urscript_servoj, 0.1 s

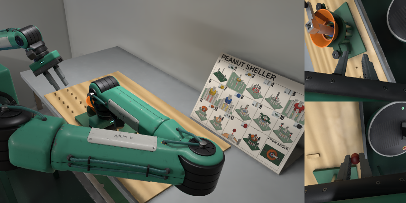R joints 78 55 -85 139 -98 92 1, 378 -200 90, 0 0 -100, -99 14 0, 19. L joints 66 56 -60 139 85 -73 -59, 413 115 178, 16 -53 -83, -62 61 -50, 30. Torso joints 628. Camera -71 -777 723, 63 55 -54, 66 -75 1
servoj([1.3604, 0.9561, -1.4801, 2.4204, -1.7184, 1.6057, 0.0225]) # right
rq_move(212) # right
servoj([1.1595, 0.9731, -1.0556, 2.4299, 1.4754, -1.2723, -1.0278]) # left
rq_move(186) # left
set_torso([0.628])

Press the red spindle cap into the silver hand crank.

servoj([1.4293, 0.9200, -1.4425, 2.4163, -1.6197, 1.6454, 0.0549]) # right
rq_move(255) # right
servoj([1.1576, 0.9735, -1.0568, 2.4297, 1.4731, -1.2711, -1.0288]) # left
set_torso([0.629])
